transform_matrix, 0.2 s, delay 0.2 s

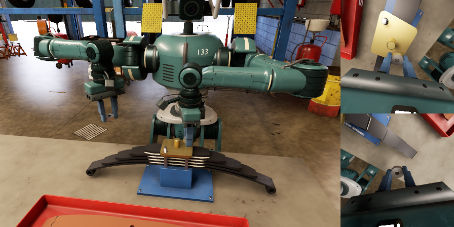R 336 -228 214, 0 0 -100, 73 -68 0, 30. L 353 34 160, 0 0 -100, -97 -22 0, 30. Base. Camera 934 64 540, -88 -13 -45, -15 99 0
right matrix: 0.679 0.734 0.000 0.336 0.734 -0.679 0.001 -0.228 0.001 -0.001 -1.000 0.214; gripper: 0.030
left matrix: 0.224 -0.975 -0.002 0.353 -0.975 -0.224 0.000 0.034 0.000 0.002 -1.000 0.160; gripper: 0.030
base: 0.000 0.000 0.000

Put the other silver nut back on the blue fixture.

right matrix: 0.679 0.734 0.000 0.335 0.734 -0.679 0.001 -0.228 0.001 -0.001 -1.000 0.214; gripper: 0.018
left matrix: 0.235 -0.972 -0.002 0.353 -0.972 -0.235 0.000 0.034 0.000 0.002 -1.000 0.160; gripper: 0.018
